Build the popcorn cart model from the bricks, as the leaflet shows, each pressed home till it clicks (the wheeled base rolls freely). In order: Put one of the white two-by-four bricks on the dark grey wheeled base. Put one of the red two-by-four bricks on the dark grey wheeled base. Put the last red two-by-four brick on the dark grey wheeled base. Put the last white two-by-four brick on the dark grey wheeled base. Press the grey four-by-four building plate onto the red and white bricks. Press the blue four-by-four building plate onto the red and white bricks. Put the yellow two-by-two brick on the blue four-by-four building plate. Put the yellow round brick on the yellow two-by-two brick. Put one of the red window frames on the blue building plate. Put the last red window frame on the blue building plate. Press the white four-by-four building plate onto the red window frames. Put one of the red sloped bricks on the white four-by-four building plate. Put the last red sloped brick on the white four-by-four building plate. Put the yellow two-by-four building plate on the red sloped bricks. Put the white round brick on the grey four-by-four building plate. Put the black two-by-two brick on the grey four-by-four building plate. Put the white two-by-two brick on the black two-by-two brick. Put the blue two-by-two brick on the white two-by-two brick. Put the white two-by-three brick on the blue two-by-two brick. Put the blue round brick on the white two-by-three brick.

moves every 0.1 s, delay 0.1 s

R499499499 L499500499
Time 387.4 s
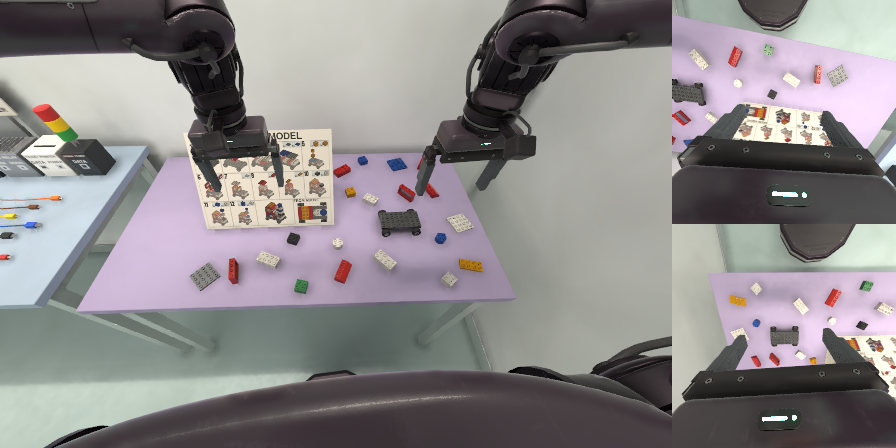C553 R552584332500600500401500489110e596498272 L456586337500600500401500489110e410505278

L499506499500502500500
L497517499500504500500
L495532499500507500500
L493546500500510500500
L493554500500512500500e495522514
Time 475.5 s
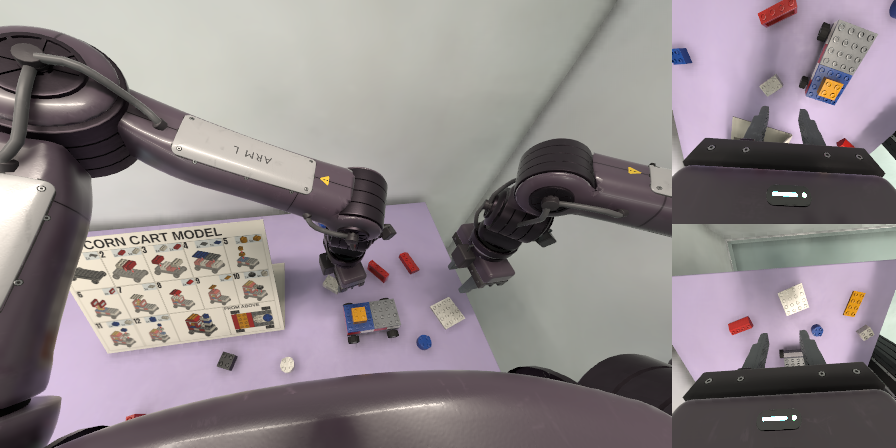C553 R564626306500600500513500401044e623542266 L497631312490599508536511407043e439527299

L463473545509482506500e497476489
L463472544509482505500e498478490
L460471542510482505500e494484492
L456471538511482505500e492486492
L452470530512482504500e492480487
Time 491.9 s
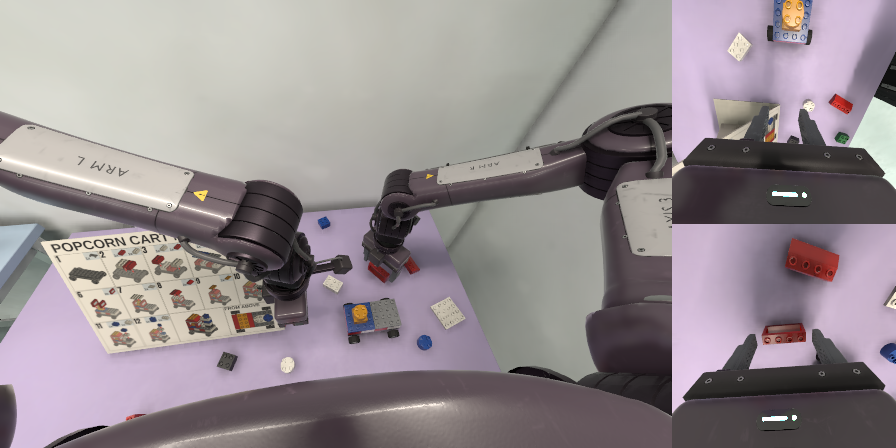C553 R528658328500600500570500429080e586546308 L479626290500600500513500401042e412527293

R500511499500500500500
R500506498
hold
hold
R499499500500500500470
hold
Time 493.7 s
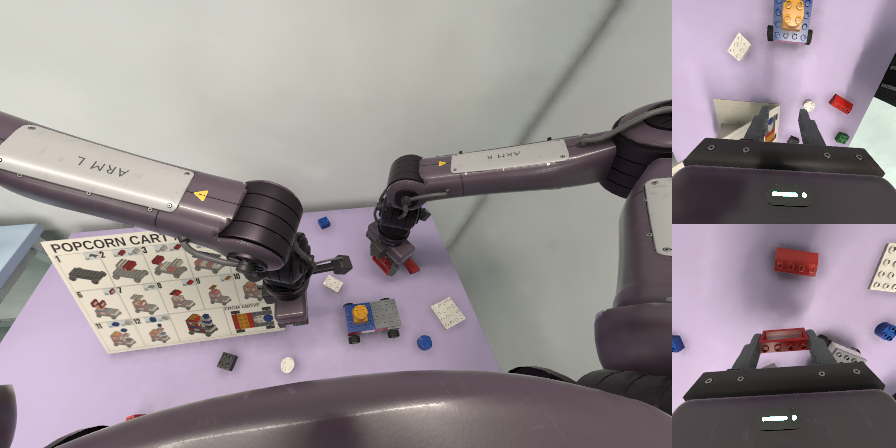C553 R530645327500600501553501415063e592542304 L480626290500600500513500401042e412527293

R507465497499533499500e510486491
R506471498499529500500e505484492
R505477498500524500500e503484493
R503482498500518499500e500487496
R502488498500512500500e498489497
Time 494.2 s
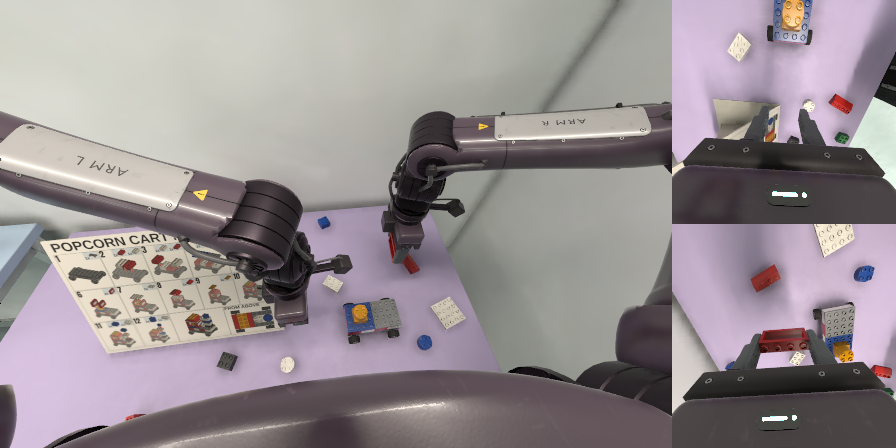C553 R534627327500600500498500400063e597532298 L479625290500600500513500401042e412527293

R501492499500507500500e498490498
R501495499500503500500
hold
hold
hold
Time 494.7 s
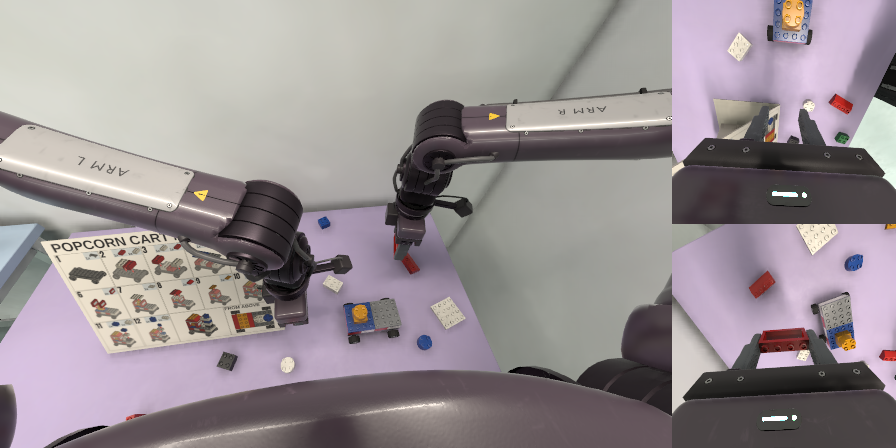C553 R535623326500600500486500401063e597529297 L479626290500600500513500401042e412527293

B496499504
B485498514
B471495529
B458492542
R499497494 B448490550
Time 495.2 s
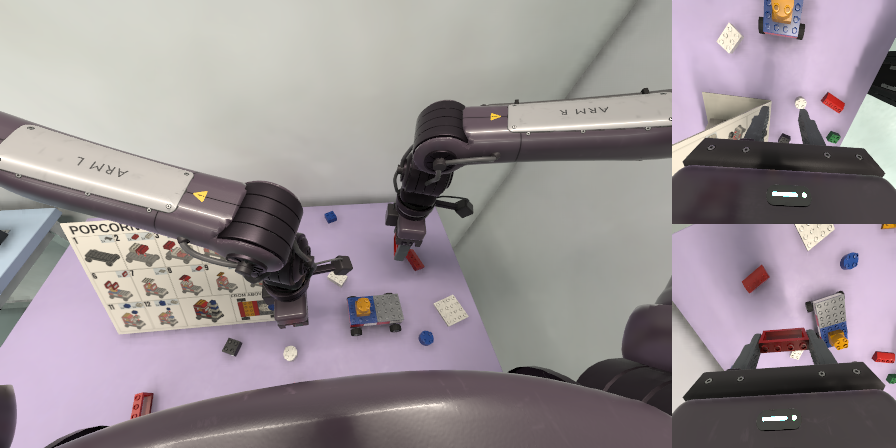C554 R535623325500600500486500401063e599528295 L480626288500600499513499401042e413527294

B444489553
B446490552
B453491546
B464493536
B479496522
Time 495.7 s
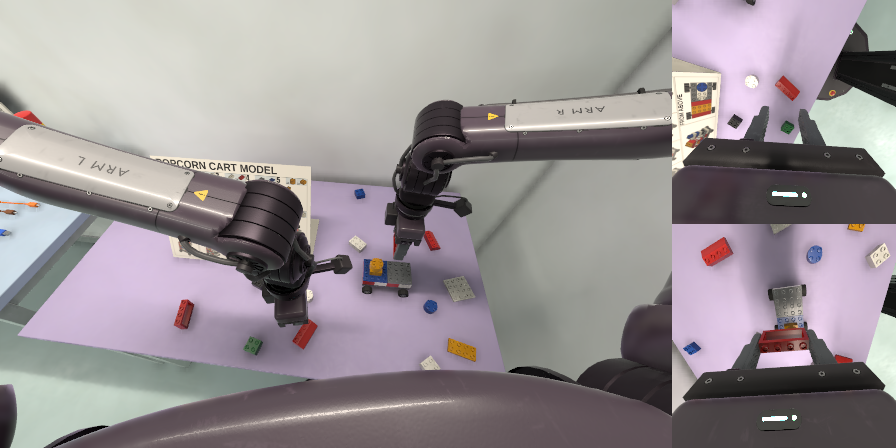C553 R534623327500600501486501401063e598529299 L479625291500600500513500401042e413527298

B493498509
hold
hold
hold
hold
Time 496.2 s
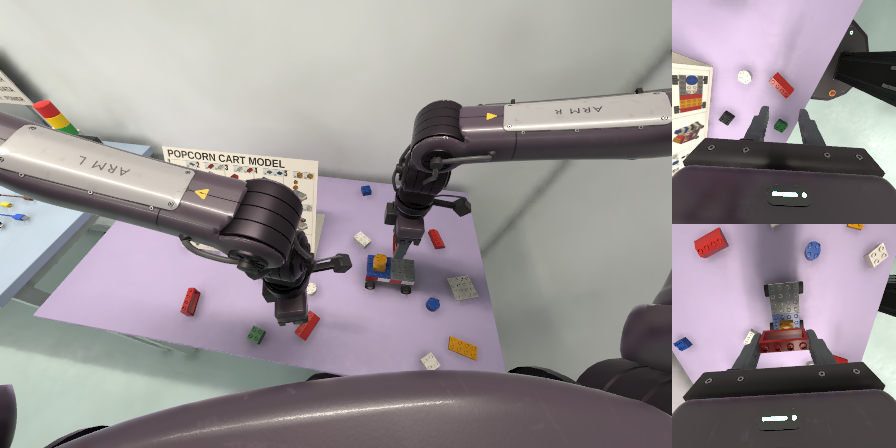C554 R534624326500600500486500401063e597529296 L479626290500600499513499401042e412527292

hold
hold
hold
R499509500 L495489501
R500518498 L488480501500500500537
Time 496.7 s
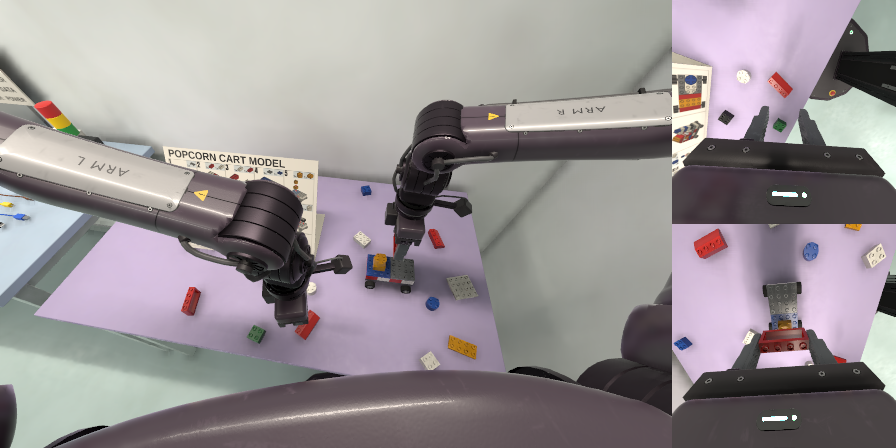C553 R534623327500600500486500401063e597529297 L479625290500600500513500401042e412527293

R500521497 L470489504500501500500
R499519498 L453503508500502500500
R498514499 L443514511500502500500
R499508499 L441519512500502500500
R500503499500500500500 L441521511500502500500e460515463
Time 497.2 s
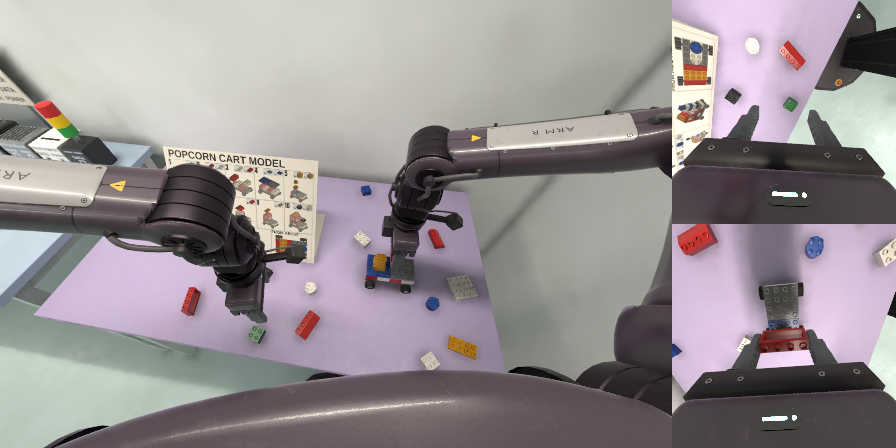C553 R534633326500600500486500401063e596533300 L458625295500600500510500401078e394527281

L442521511501502500500
L443521511501503501500
L442521511
L443520512500502501500
L445520511500502500500e486519473
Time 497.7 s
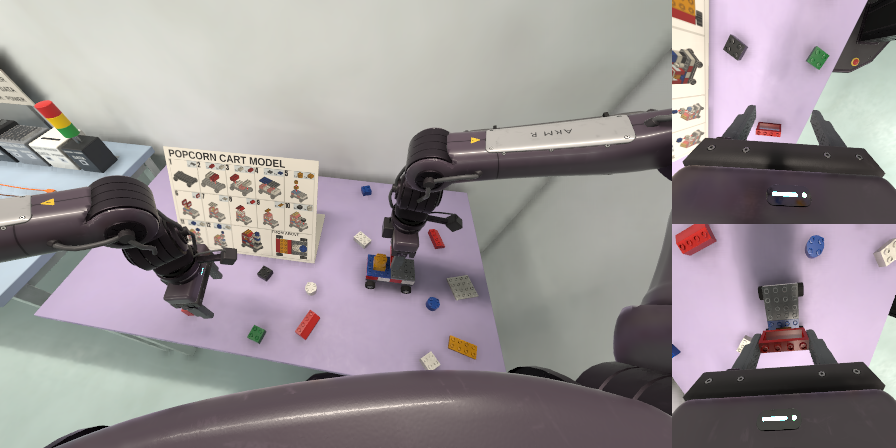C553 R535634326500600500486500401063e596534300 L426637301500600500506500400079e375537260

L451519510500502500500e489520478
L458518508500502501500e493517486
L471518505
L484519503
L494515502e500508503
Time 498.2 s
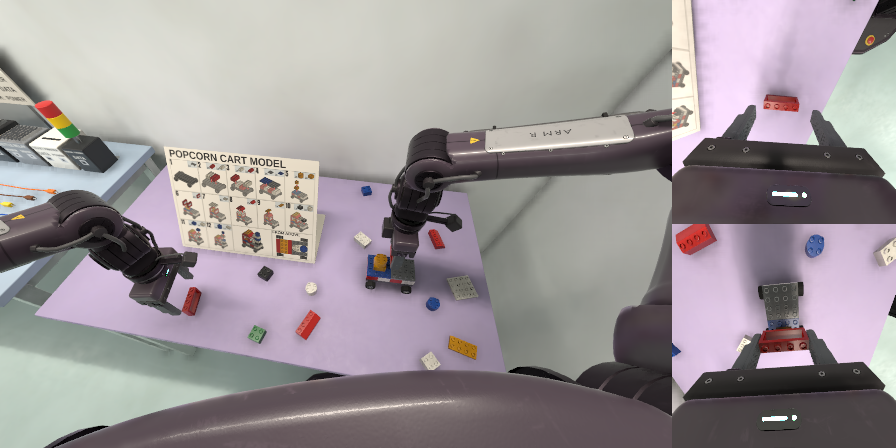C553 R535634326500600500486500401063e597534300 L404648306500600499503499400079e370546249

R501500499 L500510500
L502504499501500500500
hold
hold
hold
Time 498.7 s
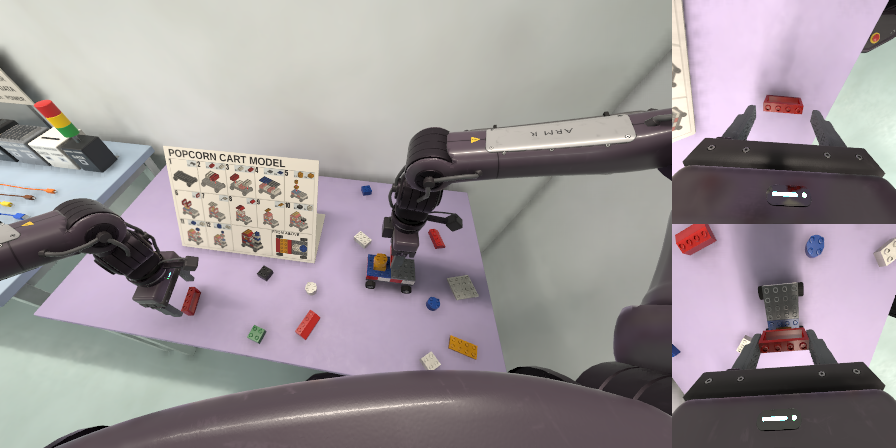C553 R535634326500600500486500401063e597534300 L403652306500600500503500400079e370548249

hold
hold
R501500500
R502500500 L502499499
hold
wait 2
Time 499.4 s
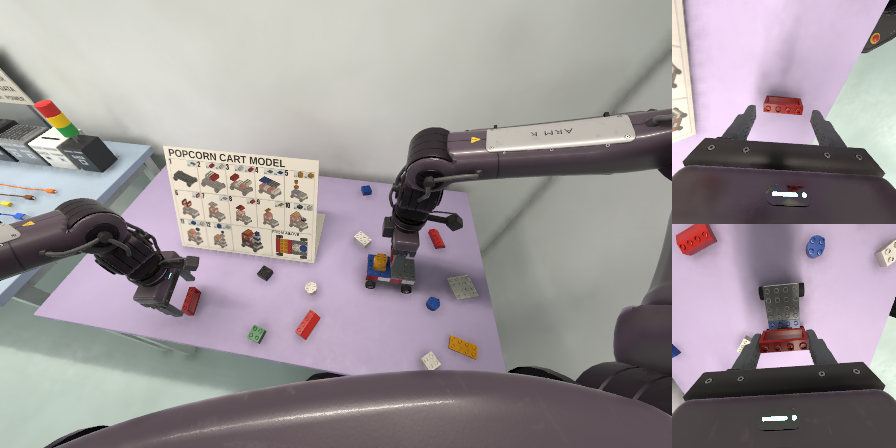C553 R535634326500600500486500401063e597534300 L403651306500600500503500400079e370548250

R501510499
R501520499e492507507
R501522499
R500519500
R500514499
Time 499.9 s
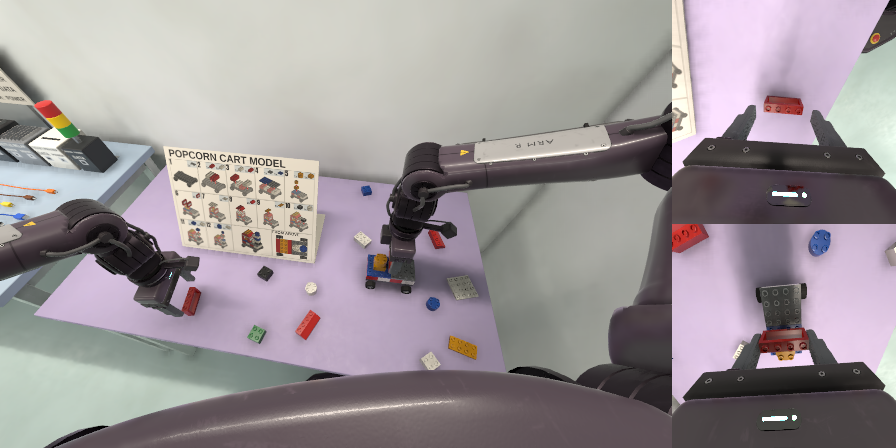C553 R535642326500600500486500401063e595536301 L403652306500600500503500400079e370548250

R499509499
hold
R500501499
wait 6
R500500500
R499501500
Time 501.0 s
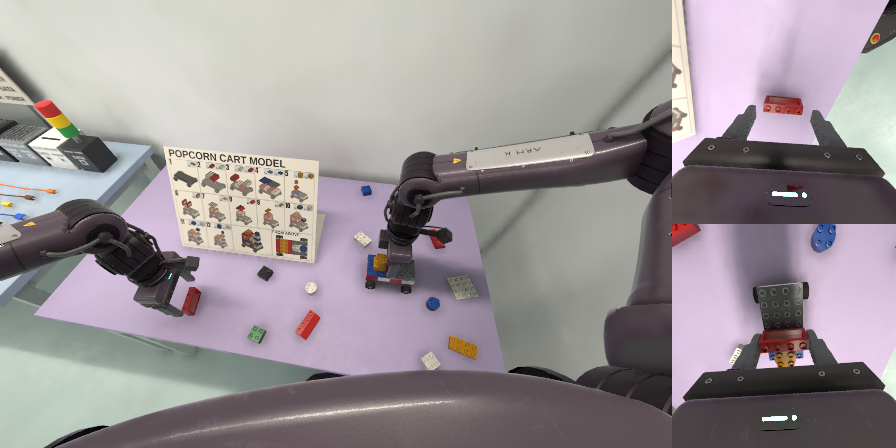C553 R534646327500600500486500401063e594539303 L403652306500600500503500400079e370548250

hold
R499502499
R499503499
R499504499
R500504499
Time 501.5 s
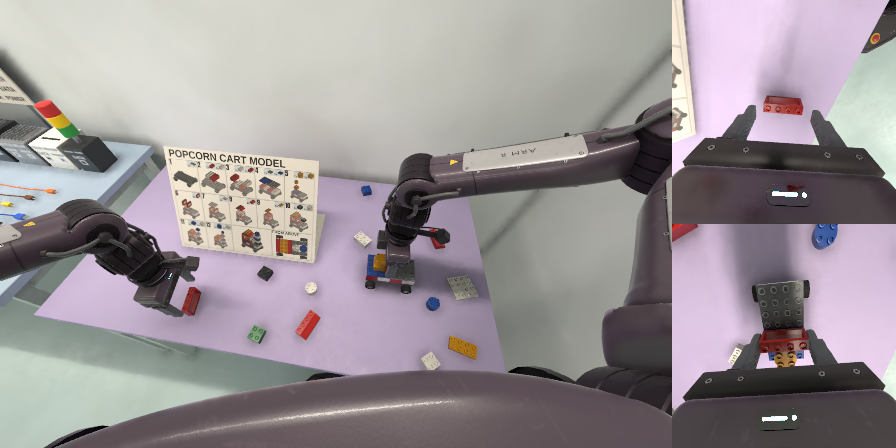C553 R534647327500600500486500401063e593540303 L403652306500600500503500400079e370548250

R502506499
R502508499
hold
L501499500
hold
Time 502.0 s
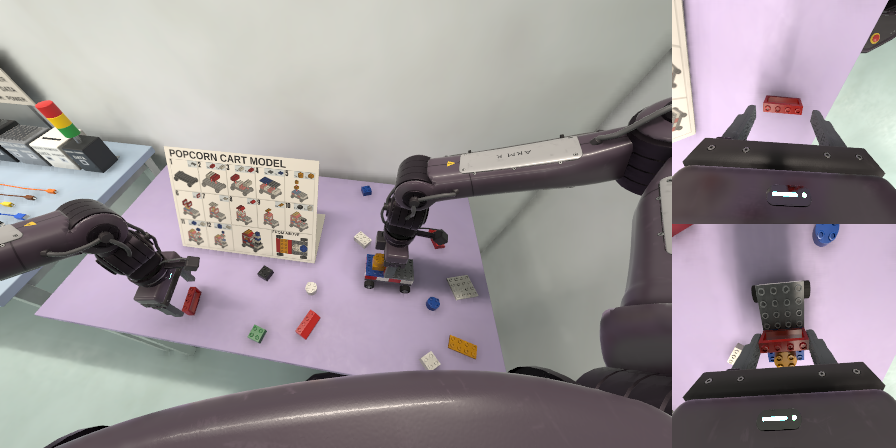C553 R533648327500600500486500401063e593540304 L403652307500600500503500400079e370548250

hold
hold
R503503499 L500506501
R503501499500500499512 L500513501
R502500499 L500517500
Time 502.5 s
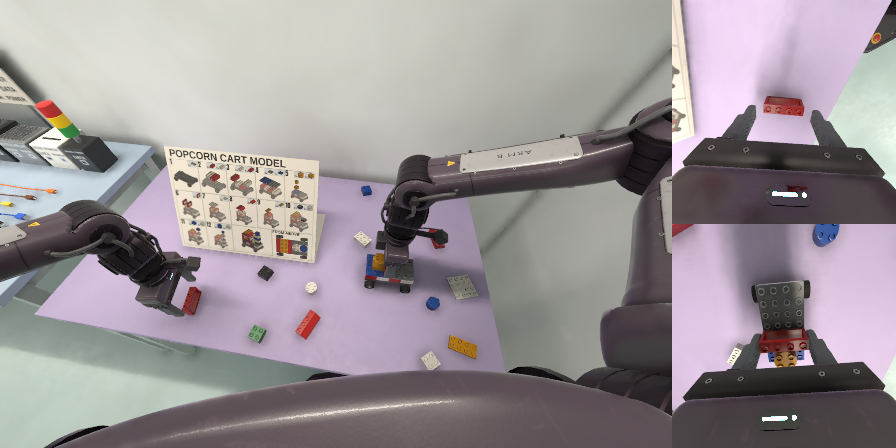C553 R533648327500600500486500401063e593540304 L403654307500600500503500400079e370549251

L500517499500501500500
L501515499
L501511499
L501506499
hold
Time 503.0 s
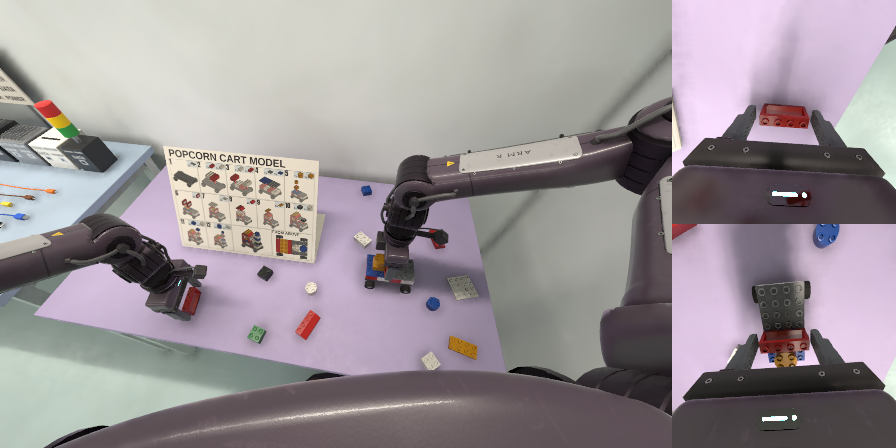C553 R533648327501600500486500401075e592540304 L403662307500600500502500400079e371551254

hold
L501499499500500500470
hold
hold
L500499499
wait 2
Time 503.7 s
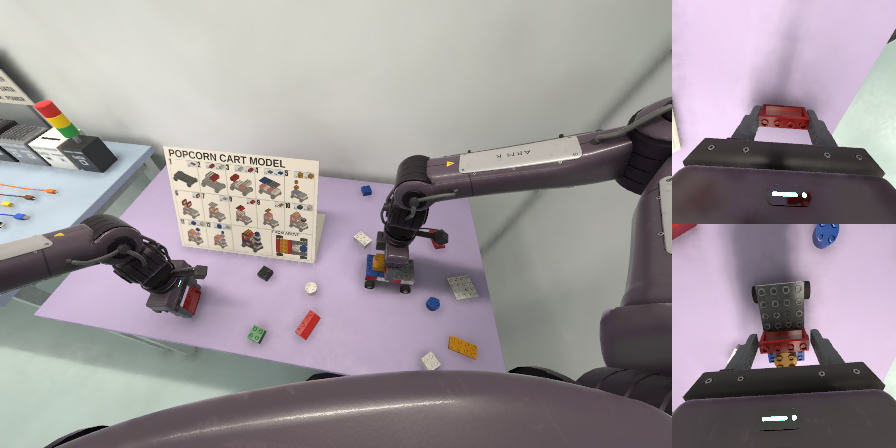C553 R533648327501600500486500401075e592540304 L403662307500600500502500400063e371551254

hold
hold
R499487500500499502500 L502487500500499501500
R494474501499497506460 L505474501500495501500
R481464503499493516460e518490485 L516465503500484500500
R470461506498489525460 L527466505500472500500
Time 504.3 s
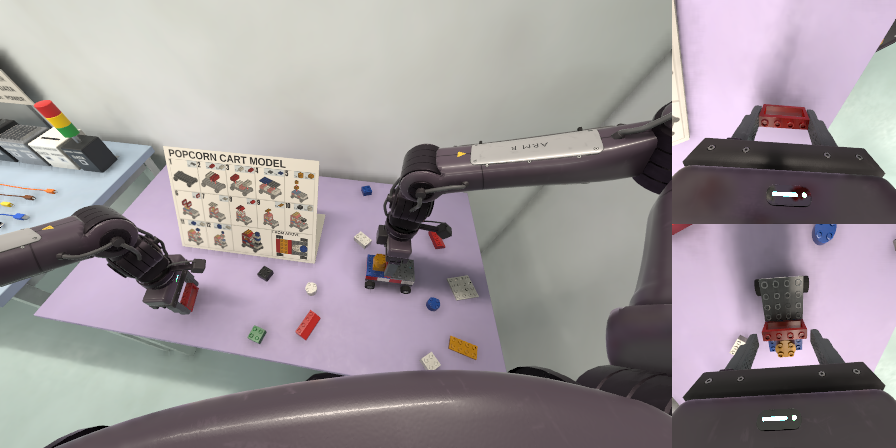C553 R531640327494600499490498401075e595538302 L405655307500600500509500400063e371550252

R468465507499488527500 L533473507500465500500
R470472508500489525460 L535482509500463500500
R475478506501491521460 L535488509499462500500
R481483504501494517470 L535489508499462500500e515497529
R487489502501496512500e505504496 L535489507500462500500e516496528
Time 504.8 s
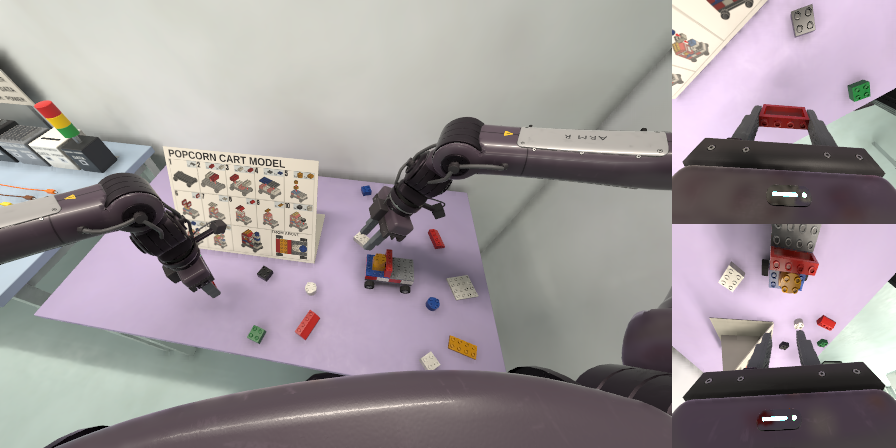C553 R515624331453588494510498401035e605539293 L422643312500600499569500428063e374548261

R492492500500498507500 L535488507501462500500e516496526
R497495500500499504500 L535489508501462500500e520490528
L535490508500462500500e524483529
R500500499 L535489509500462500500e526487528
L535488508500462500500e528486526
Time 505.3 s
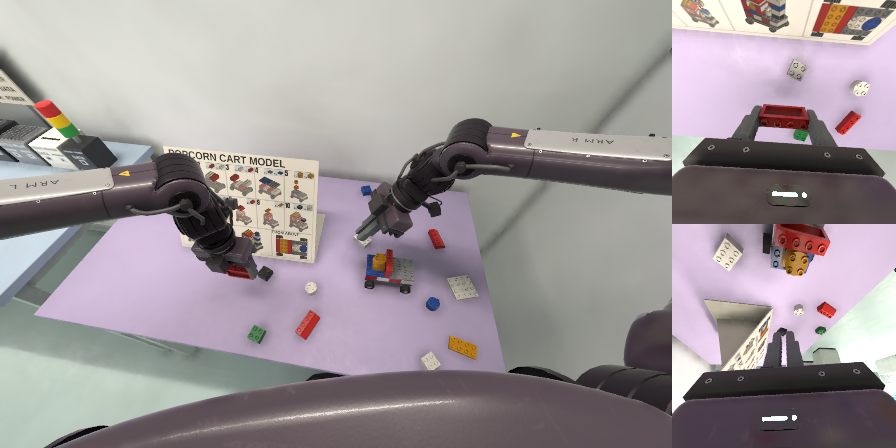C553 R512622332444583492514500401006e607540292 L442638317500600500600500491063e384542276

L535489508500462500500e526487523
L534488508500462500500e527488521
L534488508500462500500e528491520
L534489508501461500500e530488518
R500500499 L534490508501461500500e532491517
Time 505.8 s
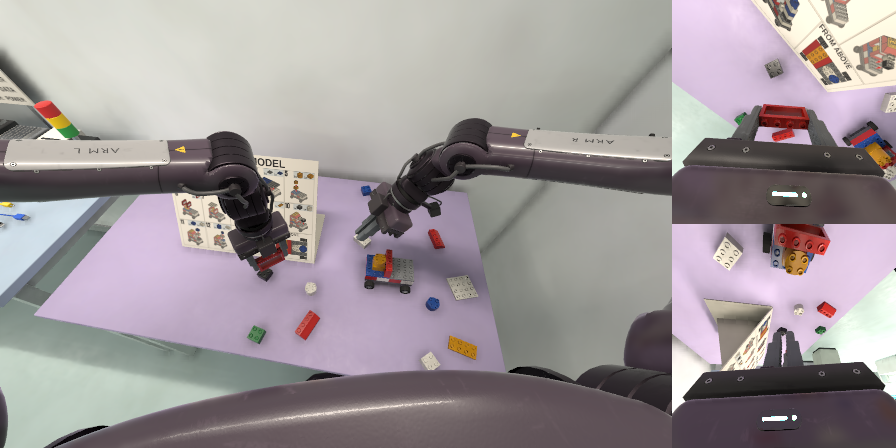C553 R512622332444583492514500401006e607541292 L461632322499600500581501559063e399536288

L534489508500462500500e533490515
L534489508500463499500e531493513
L533489507501464499500e530494511
L529490506500467500500e528494509
L525491506500471500500e525496507
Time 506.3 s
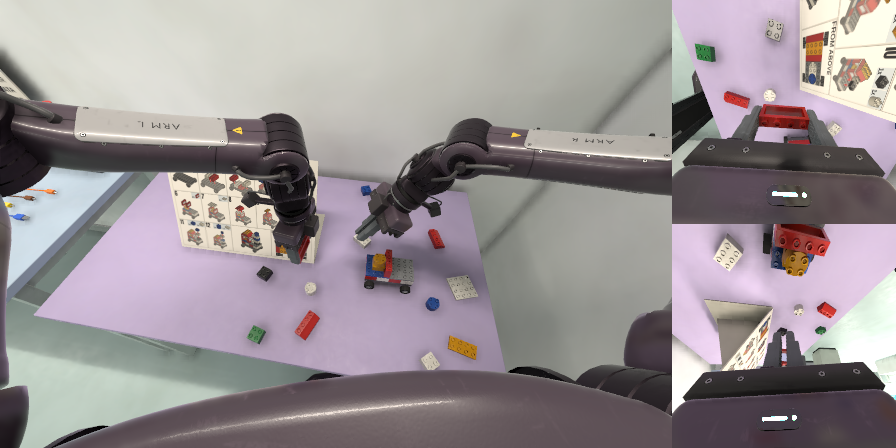C554 R512622332444583492514500401006e607541291 L479626326500600500524500597063e416531295

L519493505500477500500e521497505
L514495503501483500500e516493502
L509496501501488499500e511495501
L506497500500493499500
L502498500500497500500
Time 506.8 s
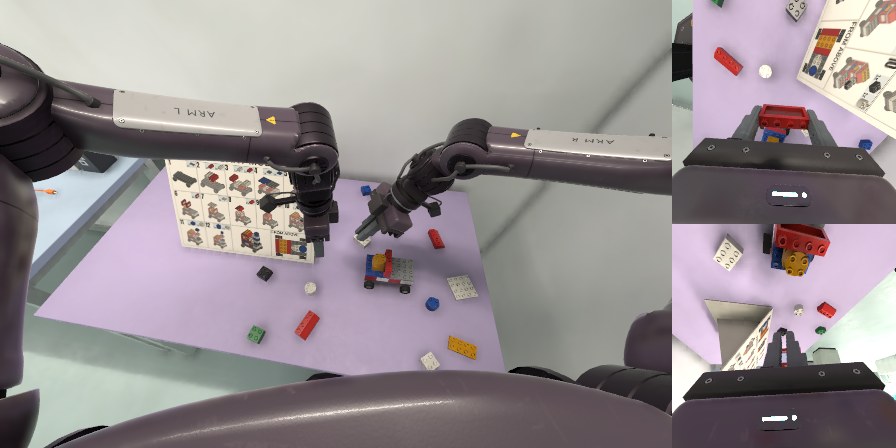C554 R512622332444583492514500401006e607540291 L488623329500600500489500599063e425527297

hold
L499500499
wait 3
R498499499 L498499498
R498499498
R498499498 L498499499
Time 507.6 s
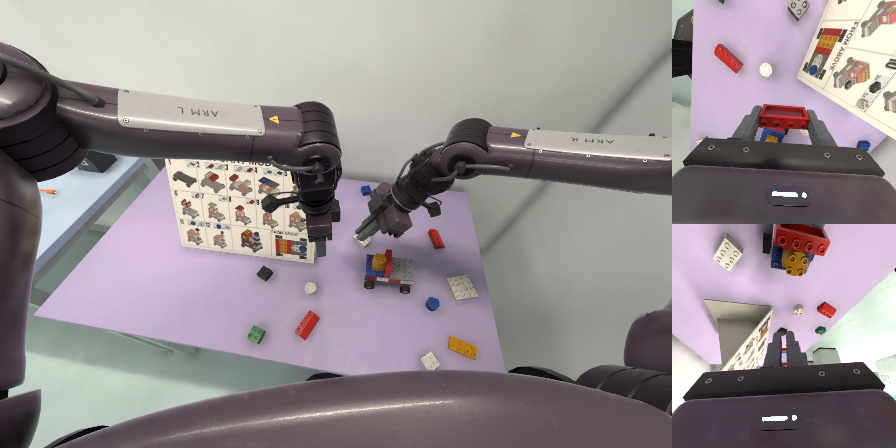C554 R511622332444583492514500401006e607540292 L488623329499600500487500599063e426528298

hold
hold
hold
B500500495
L499500498 B501500482
B501499465
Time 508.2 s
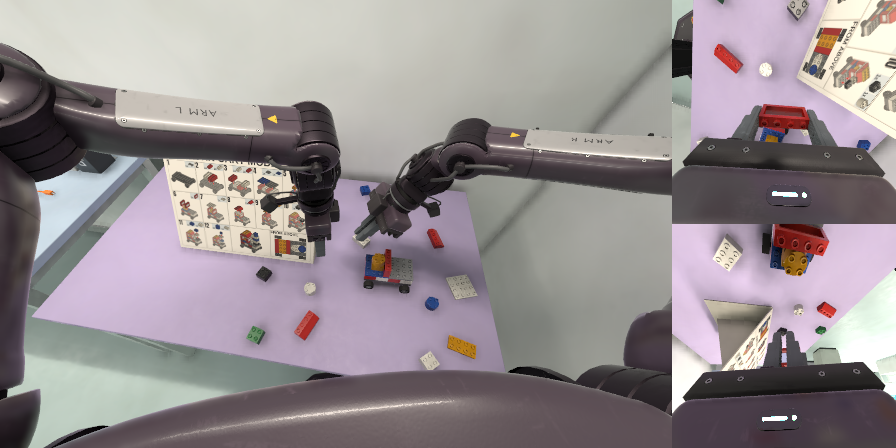C554 R511622332444583492514500401006e607540292 L488623329500600500487500599063e426527297

B501499450
B501499442
B501499439
B501498444
B501499456
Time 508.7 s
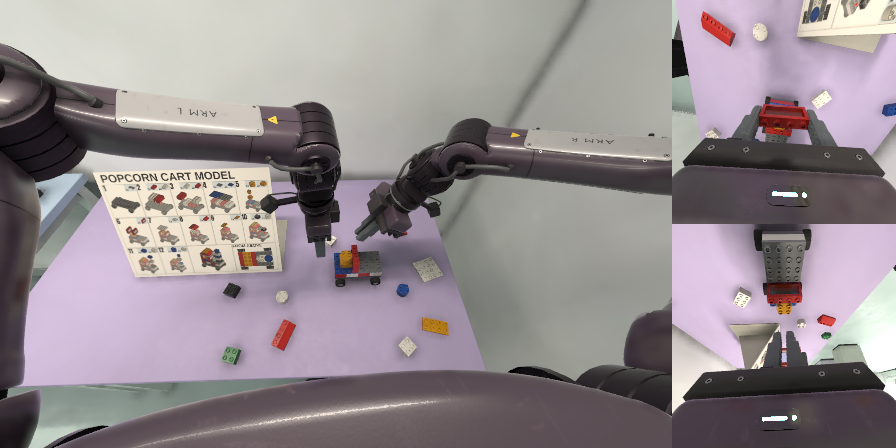C554 R511622331444583492514500401006e605540294 L488623329499600500487500599063e424528296

B501500473
hold
hold
hold
hold
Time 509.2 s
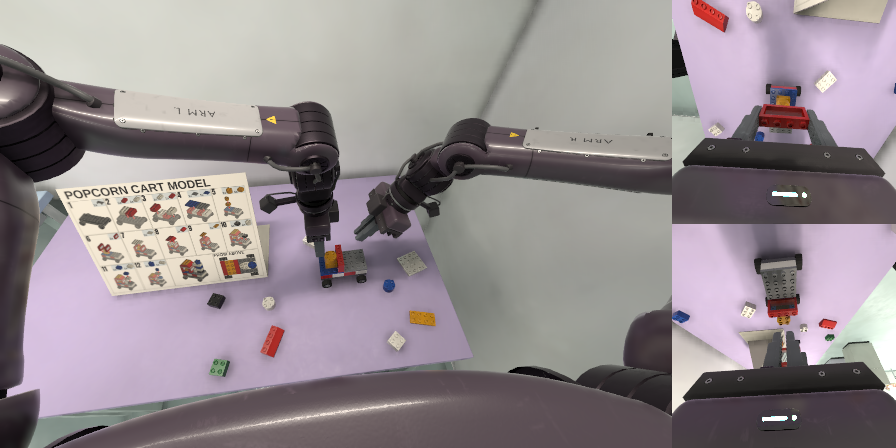C554 R511622332444583492514500401006e607540292 L488623329500600500487500599063e426528297

hold
R500511499 L500508499
R498525499 L498518499
R498535500 L498521500500499500500
R499538500 L498519500
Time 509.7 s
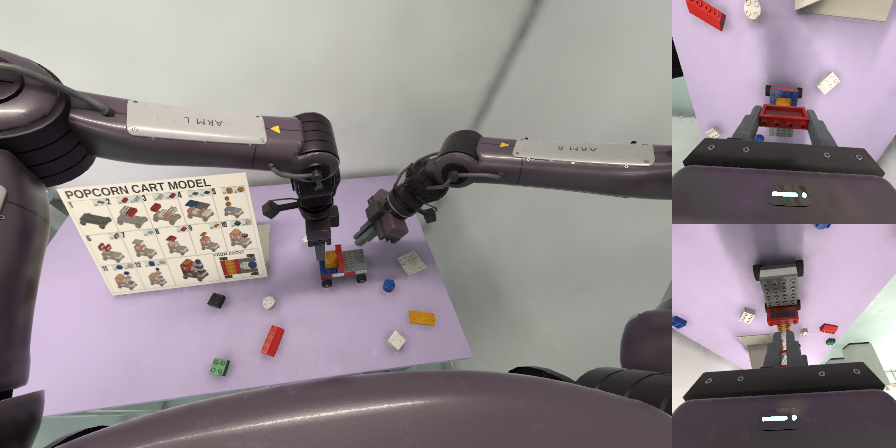C553 R511629332444583492514500401006e606543293 L488628329499600500487500599063e426530299

R499535499 L499514499
R500527499501500500500e493508508 L500508498
R500517499e493504506
R499510499e495505504 L499500498
hold
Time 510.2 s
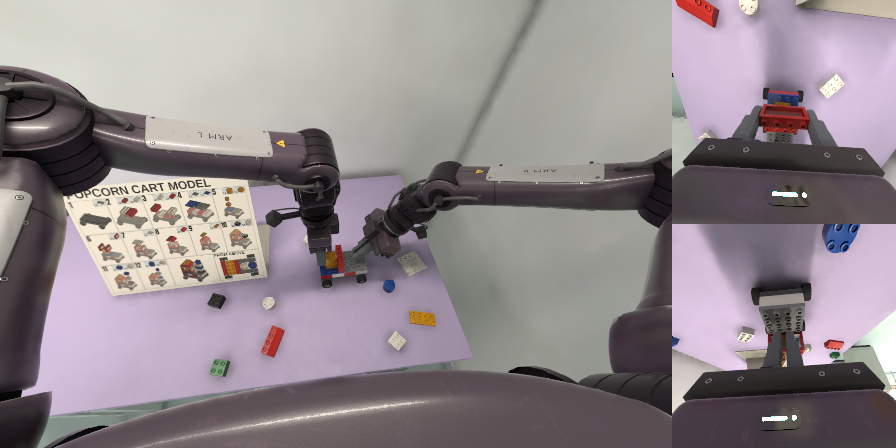C554 R511644332444583492514500401006e602549297 L488634329499600500487500599063e427534300

hold
R500499499
hold
L499501499
R499502499 L498510499
R498505498 L497519499
